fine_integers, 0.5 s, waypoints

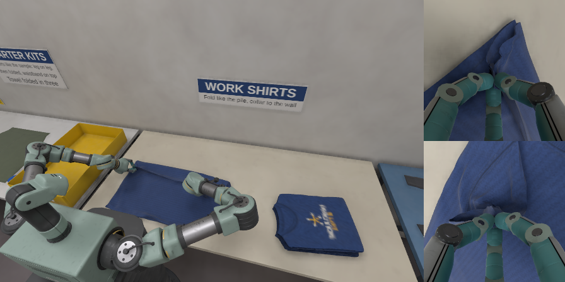R 500 -284 100, 51 5 -86, -86 1 -51, 1, tips 0 -8 149, 8 4 149, -7 4 149. L 594 205 36, 57 -15 -81, 82 5 57, 2, tips 0 9 148, 7 -6 148, -8 -6 148. Base. Camera -148 -550 1045, 72 22 -66, 25 -97 -4
49969,-28450,10015,-19019,18965,-4774,81,0,-818,14860,806,405,14862,-679,426,14886,59353,20520,3582,18090,18158,4227,206,0,853,14832,678,-551,14850,-793,-581,14844,0,0,0

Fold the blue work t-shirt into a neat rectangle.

46839,-27645,5351,-18838,18784,-3755,1996,0,1315,13596,-1781,-1013,12994,1843,-1039,12944,59410,20460,3571,18089,18158,4228,1800,0,-1294,13565,-1647,959,13024,1662,907,13079,-17,-39,-2
